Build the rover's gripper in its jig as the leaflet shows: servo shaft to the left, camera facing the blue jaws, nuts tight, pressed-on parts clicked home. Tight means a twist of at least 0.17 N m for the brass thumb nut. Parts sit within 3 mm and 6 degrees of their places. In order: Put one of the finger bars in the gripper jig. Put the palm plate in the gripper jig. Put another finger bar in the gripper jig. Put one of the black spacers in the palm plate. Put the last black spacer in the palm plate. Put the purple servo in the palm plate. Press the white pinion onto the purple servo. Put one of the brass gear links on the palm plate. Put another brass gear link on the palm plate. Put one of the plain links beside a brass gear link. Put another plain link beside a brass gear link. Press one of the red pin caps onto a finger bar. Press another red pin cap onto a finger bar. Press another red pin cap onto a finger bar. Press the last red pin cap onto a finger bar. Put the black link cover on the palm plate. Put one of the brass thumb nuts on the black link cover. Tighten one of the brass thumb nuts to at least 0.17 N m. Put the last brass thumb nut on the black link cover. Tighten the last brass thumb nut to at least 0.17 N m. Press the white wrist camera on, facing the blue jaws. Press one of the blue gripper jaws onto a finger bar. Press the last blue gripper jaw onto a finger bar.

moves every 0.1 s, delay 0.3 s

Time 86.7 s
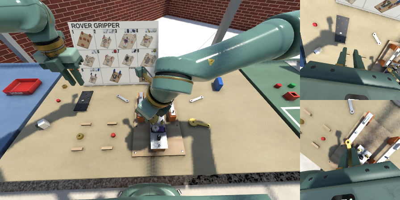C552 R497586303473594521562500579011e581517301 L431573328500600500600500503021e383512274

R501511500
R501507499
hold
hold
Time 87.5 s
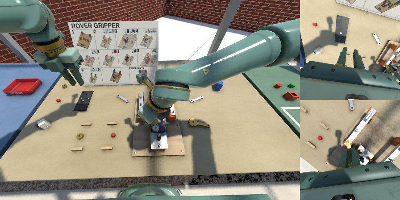C552 R497591303472594521561500579011e581520302 L431573328500600500600500503021e383512274

R500499499
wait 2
R500489500
R501479500500502500500
R509476500499513499500
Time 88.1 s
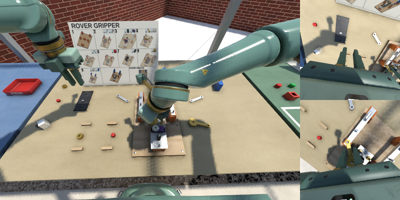C552 R497592303473594521561500579019e580520302 L431573328500600500600500503021e383512274

R519479501498524498505
R525487501497532497500
R529494500496537497500
R531498499495538498500
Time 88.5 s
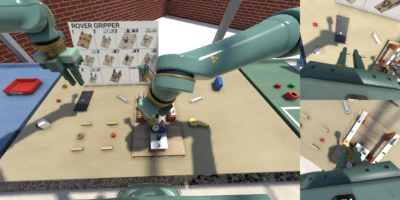C552 R500583303477594524571500571019e582515301 L431573328500600500600500503021e383512274

R531501499495538499500
R530501499495538499500
R530501498495539499500
R529501498495539500500e517509496
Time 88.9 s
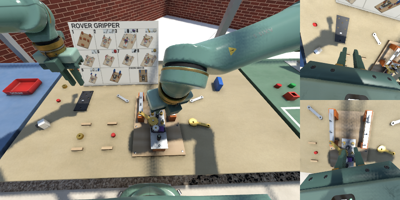C552 R512581303493596525597501524024e585512298 L431573328500600500600500503021e383512274

R529501498495538501505
R529501498495538501500
R528500498496537502500
R528499499497538503500
